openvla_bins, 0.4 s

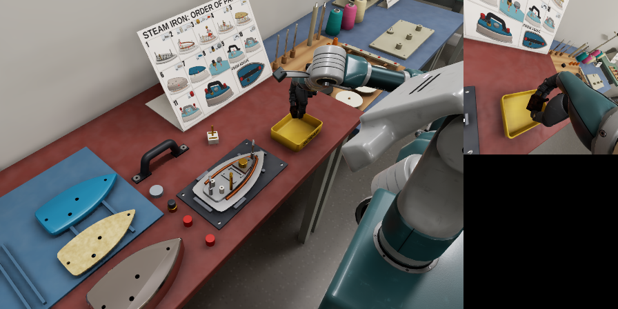R 183 -130 962, 0 69 72, -10 -72 69, 30, tips 15 20 125, 24 65 125, 7 65 125, -10 43 56, -22 42 51. Base. Camera 707, 0 -69 -72

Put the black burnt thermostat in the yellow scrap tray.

132 155 161 127 132 132 41 128 128 128 128 128 128 128 128 128 128 128 128 128 128 128 128 128 128
